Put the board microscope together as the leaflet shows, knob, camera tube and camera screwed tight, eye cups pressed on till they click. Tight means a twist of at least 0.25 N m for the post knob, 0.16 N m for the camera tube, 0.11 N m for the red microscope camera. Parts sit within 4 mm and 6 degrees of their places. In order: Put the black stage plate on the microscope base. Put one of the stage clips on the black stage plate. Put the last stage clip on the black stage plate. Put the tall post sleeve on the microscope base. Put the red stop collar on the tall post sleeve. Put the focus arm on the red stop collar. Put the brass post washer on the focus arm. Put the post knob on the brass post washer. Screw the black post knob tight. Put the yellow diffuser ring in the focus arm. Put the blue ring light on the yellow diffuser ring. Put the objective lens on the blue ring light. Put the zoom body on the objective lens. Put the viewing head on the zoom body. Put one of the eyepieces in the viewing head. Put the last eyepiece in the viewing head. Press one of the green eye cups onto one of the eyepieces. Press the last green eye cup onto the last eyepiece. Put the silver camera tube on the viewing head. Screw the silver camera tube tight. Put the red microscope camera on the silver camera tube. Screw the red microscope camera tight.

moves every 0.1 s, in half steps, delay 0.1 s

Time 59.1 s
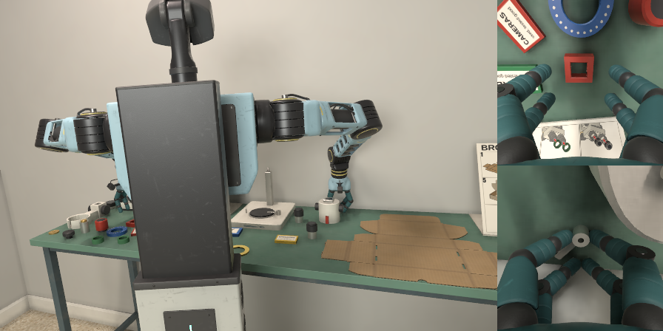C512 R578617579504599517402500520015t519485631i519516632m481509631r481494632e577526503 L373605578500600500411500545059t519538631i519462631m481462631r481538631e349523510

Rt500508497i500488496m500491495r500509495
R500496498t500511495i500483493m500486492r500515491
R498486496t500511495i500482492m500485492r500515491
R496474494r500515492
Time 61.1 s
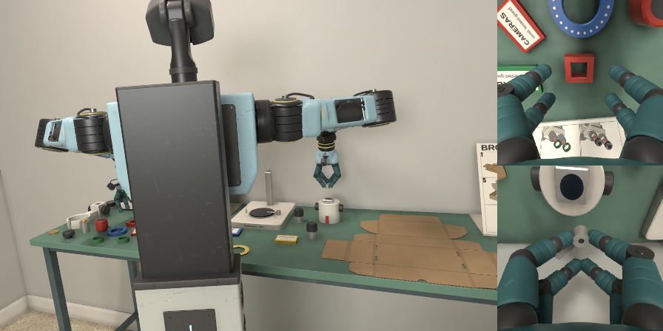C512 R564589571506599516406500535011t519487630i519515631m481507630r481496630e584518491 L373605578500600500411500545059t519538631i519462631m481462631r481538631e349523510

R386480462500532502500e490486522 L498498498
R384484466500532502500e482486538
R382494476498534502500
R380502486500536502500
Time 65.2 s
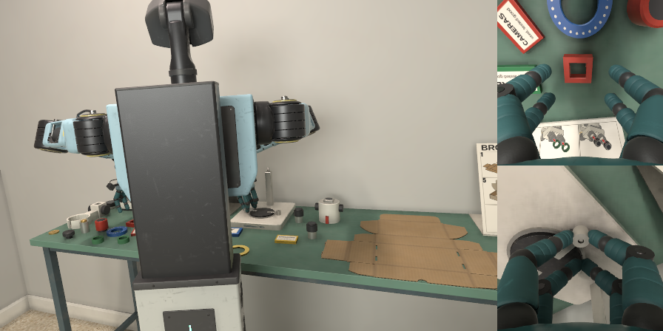C512 R490611579516598511459497591012t519487631i519515631m481507630r481495631e539528531 L373605578500600500411500545059t519538631i519462631m481462631r481538631e349523510

Rt500495500i500505500m500505500r500495500
Rt500491500i500509500m500511500r500486500
Rt500494500i500505499m500511500
Rt500498500i500502499r500489500
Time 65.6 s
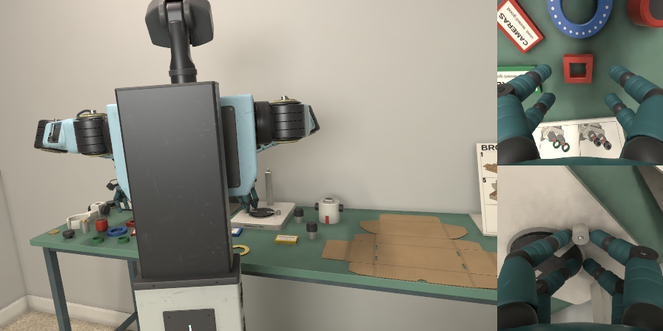C512 R490611579517598511459497591022t519481631i519520631m481512631r481490631e539528531 L373605578500600500411500545059t519538631i519462631m481462631r481538631e349523510

hold
R502500498i500499500
hold
hold
hold
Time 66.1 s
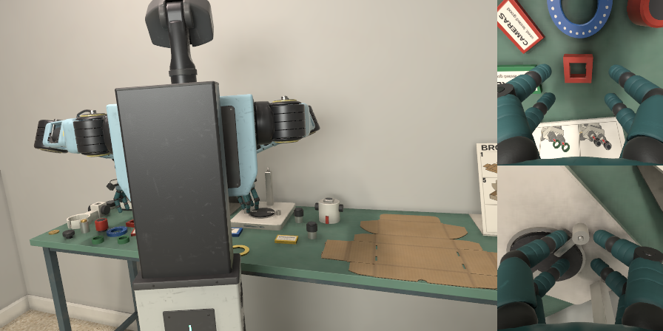C512 R490611579517598511459497591026t519479631i519522631m481521631r481479631e539528531 L373605578500600500411500545059t519538631i519462631m481462631r481538631e349523510

hold
R500496498
R498480496
R496460494
R494448492e502472502
R494448492
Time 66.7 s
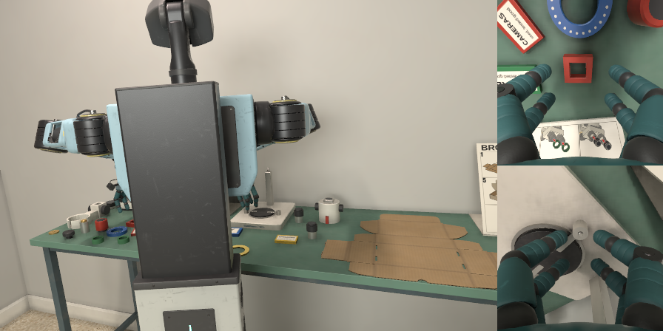C512 R490607579516598511458497591026t519479631i519522631m481521631r481479631e539526531 L373605578500600500411500545059t519538631i519462631m481462631r481538631e349523510

R496464494
hold
R500494498
hold
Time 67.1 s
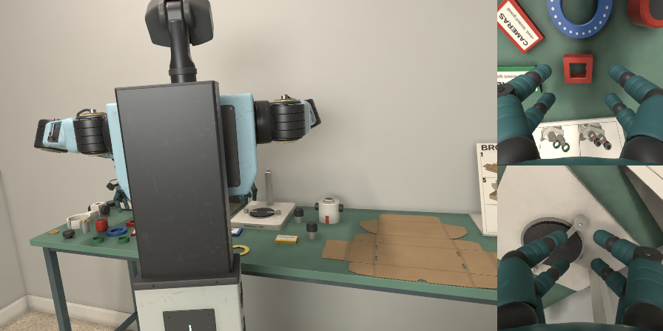C512 R489601578516598511459497591026t519479631i519522631m481521631r481479631e540522531 L373605578500600500411500545059t519538631i519462631m481462631r481538631e349523510

hold
R494474492500496502500t500499500m500501500
R484452486500488504500t500498500i500501500m500502500r500498500
R462450472502470506500
R440464458502450510500t500497500i500503500m500503500r500497500
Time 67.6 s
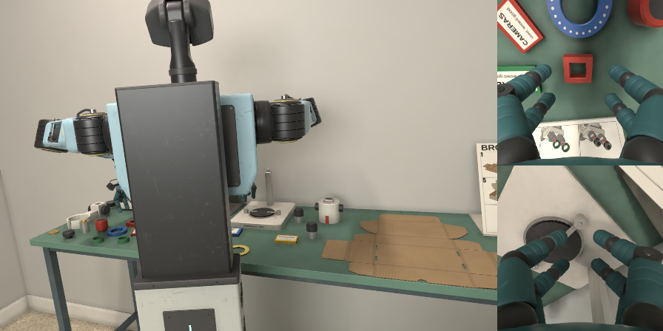C512 R488598577515598511456497590027t519479631i519522631m481521631r481479631e541521531 L373605578500600500411500545059t519538631i519462631m481462631r481538631e349523510

R426480450504436512500e494490502
R422488448506430512500t500497500i500503500m500503500r500497500e494492502
R420490446510428510500e488496504
R420492446512428510500t500497500i500503500m500504500r500496500e486496504
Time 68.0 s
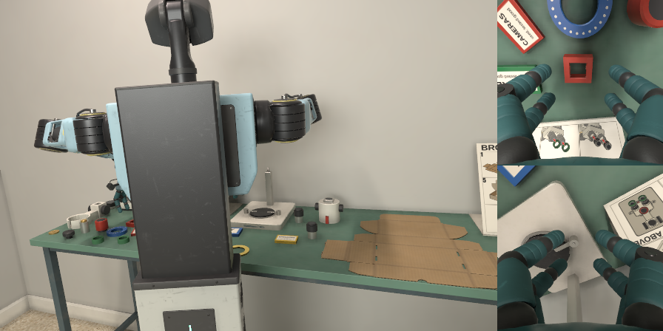C512 R475593570504598517429491569032t519476631i519524631m481524631r481476631e541518531 L373605578500600500411500545059t519538631i519462631m481462631r481538631e349523510

R420492444514428510500r500497500
R422492446516430508500t500497500i500504500m500504500r500496500
R422492446518430506500
R420492446522430506500t500497500i500503500m500503500r500497500
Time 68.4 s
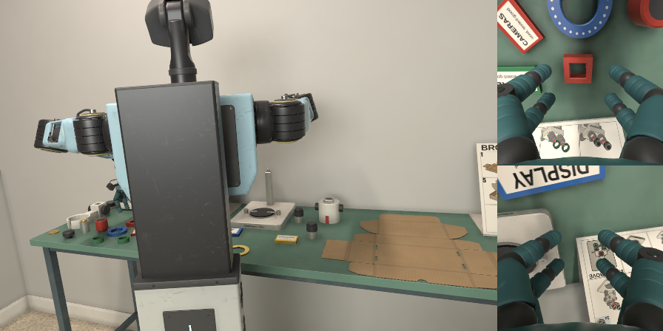C512 R460591561490596524406483531038t519473631i519527631m481528631r481473631e538518532 L373605578500600500411500545059t519538631i519462631m481462631r481538631e349523510

R420492446524432504500
R420492446526432504500t500497500i500503500m500503500r500497500
R420492444528434502500e456492508
R420492444532434502500t500497500i500504500m500503500r500496500e446488506
